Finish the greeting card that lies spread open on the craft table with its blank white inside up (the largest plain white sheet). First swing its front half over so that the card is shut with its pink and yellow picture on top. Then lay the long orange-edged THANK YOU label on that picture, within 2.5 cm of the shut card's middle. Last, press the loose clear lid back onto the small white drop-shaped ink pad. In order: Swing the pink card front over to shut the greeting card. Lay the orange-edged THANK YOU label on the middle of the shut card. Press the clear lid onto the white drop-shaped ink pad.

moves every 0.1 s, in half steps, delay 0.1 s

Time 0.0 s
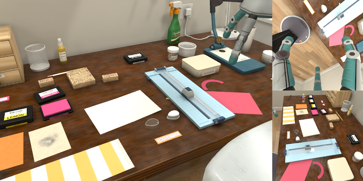C533 R560548362500599510567493574119t500431623i559534623m441534623e562454313

R502500501
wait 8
R495502502t500501500i499500500m501500500
R463518510504492502500t500503501i496498502m504498502
R429536518508486502500t500510503i486492504m514492504
R406548522512482504500t500504500i497498500m503498500
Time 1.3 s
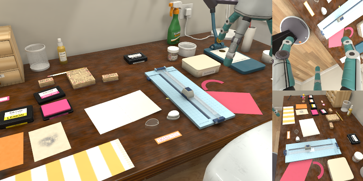C533 R555550364499599512564492576119t500434624i557533624m443533624e562454314

R399548523511480506500t500502499i500500498m500500498
R397548522511480506500t500500498i503501497m497501497
R397548522512480507500t500507499i499499498m501499498
R397548522511480508500t500504499i497498499m503498499
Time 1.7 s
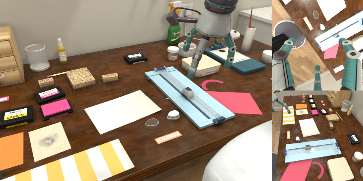C533 R537560369494598518554488583109t500439624i553531624m447531624e554458323

R396546521511480508500t500504500i496498500m504498500
R396546521510480507500t500502500i495497500m505497500
R397546519511480508500t500508500i495497500m505497500
R398548520511480508500t500508500i496497500m504497500
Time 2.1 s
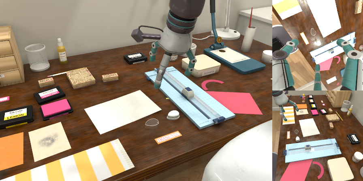C533 R517569374487596523543485589097t500444623i548528623m452528623e542466331

R398548520511482508500t500508500i495497500m505497500
R398546520510482507500t500506500i495497500m505497500
R399546518511480508500t500506500i495497500m505497500
R401546519511480508500t500505499i495497500m505497500
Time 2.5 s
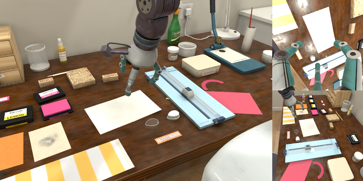C533 R497579379479594527532481593082t500454623i542524623m458524623e530476337

R401546519511480508500t500506496i495497500m505497500
R400546521511480508500i495497498m505497498
R403548520511482508500t500504496i496497497m504497497
R407552520511482508500t500504496i495497495m505497495
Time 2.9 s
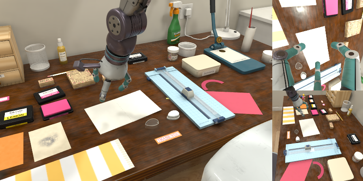C533 R477589383472591530520475595068t500461620i536521622m464521622e519489340

R417562519510484507500t500503496i496498495m504498495
R445580514507490504500t500503498i497498498m503498498
R476590507504494505500t500505500i492495499m508495499
R495568502t500499501i499499498m501499498
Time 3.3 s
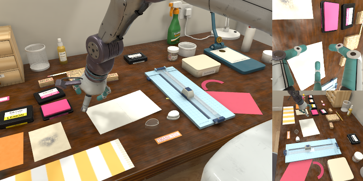C533 R463603387467589532513471595057t500466616i531518617m469518617e511507342

R500534500t500501501i498499499m502499499
Rt500506499i490494495m510494495
R503502499t500499499i502501499m498501499
R503500499500500500500t500502498i497499498m503499498
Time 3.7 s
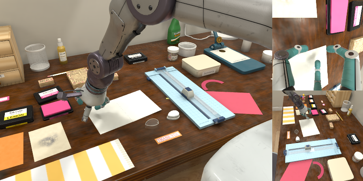C533 R462609387465588533513470595043t500470616i523514615m477513615e510516342

Rt500496499i507504501m493504501
Rt500497500
R503504499
R504512497t500499499
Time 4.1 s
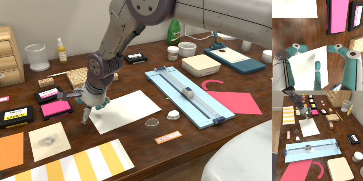C533 R462610387465588533512470595054t500466615i529517615m471517615e510516342

R505518496t500500499
R504516497
R503510499t500499501
hold
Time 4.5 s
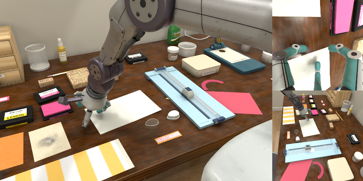C533 R463613386465588532512470595056t500466614i530517615m470517615e510518343

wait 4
R504496500
hold
hold
hold
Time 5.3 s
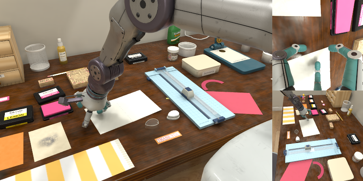C533 R463613386465588533512470595056t500465615i530517615m470517615e510519343

R504502500
R504504500
hold
hold
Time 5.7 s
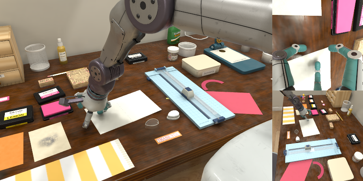C533 R463614386465588533512470595056t500465615i530517615m470517615e510519343

hold
R503502499
R503504499
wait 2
R509502500
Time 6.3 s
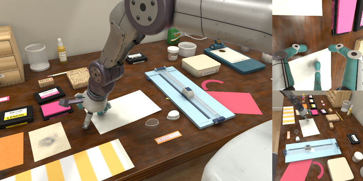C533 R463614386465588532513470595056t500466615i530517615m470517615e509520343

R515502501
R520502504500502500500
R523500508500504500500
R531502514500506500500
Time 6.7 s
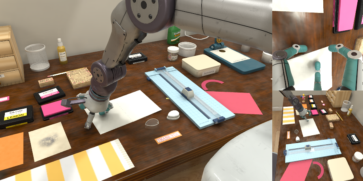C533 R465615386466588533513470594055t500466615i530517615m470517615e510519343

R538502523500508500500t500498501
R543502525500508500500
R543502525500508500500
R545502526500508500500
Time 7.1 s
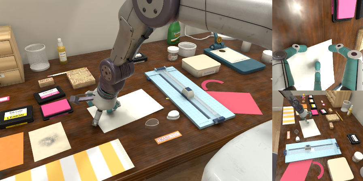C533 R471615390467588535518470594056t500466615i530517615m470517615e512518345

R545502526500510500500
R547502527502510501500t500498502
R543502525502508501500t500497502
R535502519500506500500
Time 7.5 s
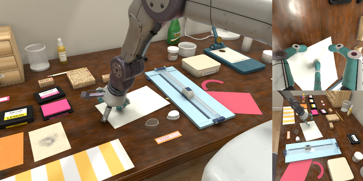C533 R478614394469588537525470592056t500466615i530517615m470517615e516516348

R525502513
R519504510500502500500
R519506508
R517506507t500501501
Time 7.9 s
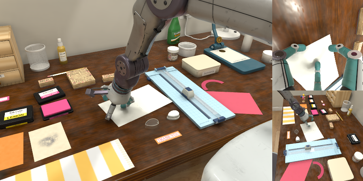C533 R481614396470588538527470591058t500463616i530517615m470517615e518516350

Rt500501500
Rt500502500
hold
hold
R508504511t500502501
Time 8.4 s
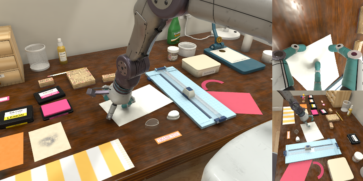C533 R482614396471588538528470591057t500464615i530517615m470517615e518516350

R503504515t500503501
R501504523500500500500
R501504528t500503500
R502504530
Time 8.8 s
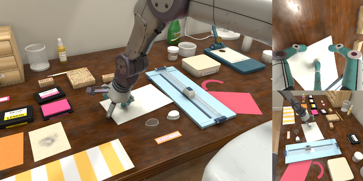C533 R481614398471588537528470591056t500465616i530517615m470517615e518517350

R503504529502500501500
R504502527502502501500
R505502525
hold
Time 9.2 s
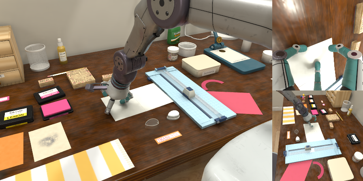C533 R480614403471588538529470591056t500466615i530517615m470517615e519520351

R507502508
Rt500501500
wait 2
R508500507t500501500
R510498507500500500500
R512498507
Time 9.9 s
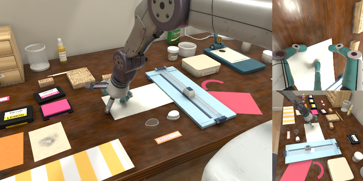C533 R480614404472588538529470591056t500465615i530517615m470517615e519521351

R511496506t500502500
R512494504
R510492503
R510488503500500500500t500504499
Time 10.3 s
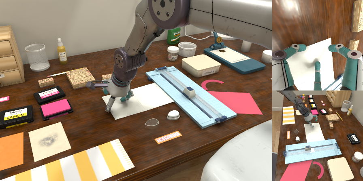C533 R480614405472588538530470591057t500463616i530517615m470517615e519521352

R510484503
R510482503
R508482502t500504498
R508488502500500500500
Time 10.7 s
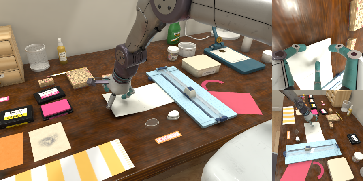C533 R481611405472588538530470591057t500464616i530517615m470517615e520518352

Rt500504498
hold
hold
R507488499t500504499
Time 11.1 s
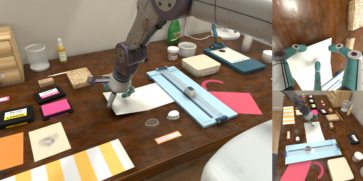C533 R481610405472588538530470591056t500465615i530517615m470517615e520517352

R510476499
R515466501502502501500
R518464505
R523462508500504500500
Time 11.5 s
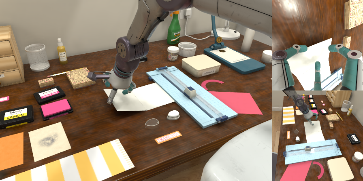C533 R483605405472588539531470590055t500466615i530517615m470517615e521513352

R527460510500504500500
R535458512500506500500t500502499
R538460514500506500500t500501500
R542462516500508500500
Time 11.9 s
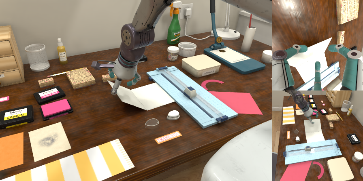C533 R487597407473588540534470589055t500467614i530517615m470517615e523506352

R545466517500508500500
R550470520500508500500
R554474522500510500500t500499500
R558480522504510502500
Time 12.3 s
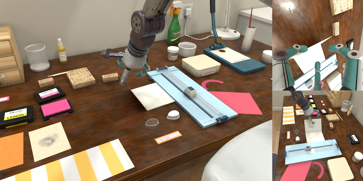C533 R495591410476588542539470587055t500467614i530517615m470517615e528499352

R560484523507512504500t500498501
R561488522511512506500
R560494523512512507500t500498501
R559502521513512505500
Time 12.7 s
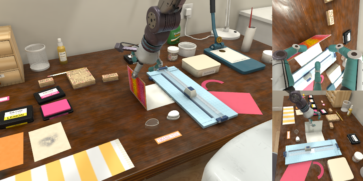C533 R505588414477585548547467582056t500466615i530517615m470517615e533495353

R558512520512512504500
R556524519508512502500
R551536519504510502500
R543544517500508500500
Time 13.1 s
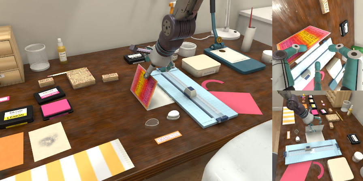C533 R516591418479581555554463575056t500465615i530517615m470517615e539496356

R532546513500506500500
R521532507500504500500
hold
hold
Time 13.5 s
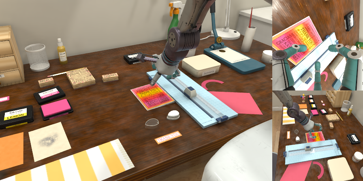C533 R521599420482581556557463573056t500465615i530517615m470517615e541503360

hold
hold
R491518495500498500500
R482538491500494500500
R477548488501492498500
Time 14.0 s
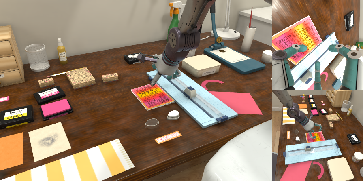C533 R521600420481581555557463573056t500465615i530517615m470517615e541505360

R479546489501492498500
R486542492
R493534496502498501500
R499526497
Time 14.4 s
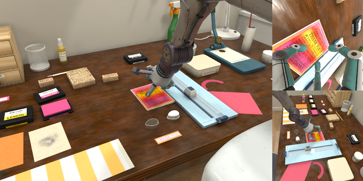C533 R516609418480581555553462576056t500465615i530517615m470517615e538513361

R502520496
R500512496
R495506488500498500500
R489504478500494500500
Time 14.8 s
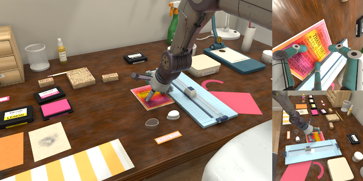C533 R516613418479581555553462576055t500467614i530517615m470517615e537517361

R483502468500492500500
R479502464500492500500t500495502
R479502464500492500500
R484502471500494500500t500494502
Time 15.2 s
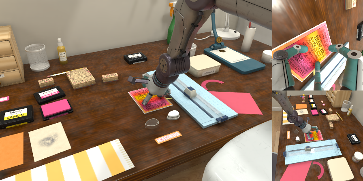C533 R512614413477581554550462578054t500468614i530517615m470517615e534515360

R491502479498494499500t500494502
R497496489t500493502
R500488496t500493502
R503474499t500494502
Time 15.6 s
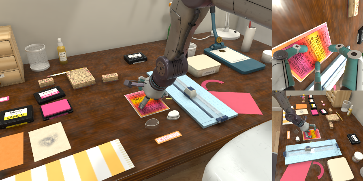C533 R509613408475581553547462580055t500466615i530517615m470517615e532514359

R504462500502500501500t500498501
R504470500t500503499
R503486499t500504499
Rt500503499
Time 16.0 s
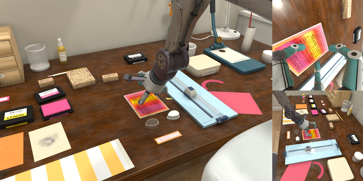C533 R509608408475581553547462580058t500462616i530517615m470517615e533509358

hold
hold
R505498478496490491500t500502500i498499499m502499499
R509496455492478482500t500505499i494496498m506496498
R511494442487472477500t500502498i498499498m502499498
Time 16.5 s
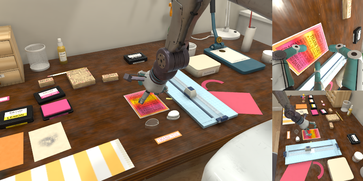C533 R509608407475582552544462581056t500465615i530517615m470517615e533508357

R510496439487472477500t500503499i496498499m504498499
R510496439486470479500t500499499i501501498m499501498
R509496441486470479500t500501499i499500499m501500499
R509496441485470481500t500505498i493496496m507496496
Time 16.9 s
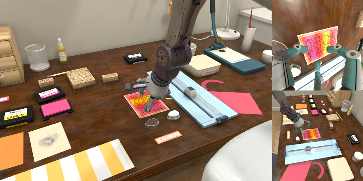C533 R511607395479589541522464591047t500469614i526515613m474515613e531502355

R509496441485470481500t500502498i501500500m499500500
R511496442487468482500i501501499m499501499
R511496442486468483500t500500499i501501500m499501500
R509496441484470483500
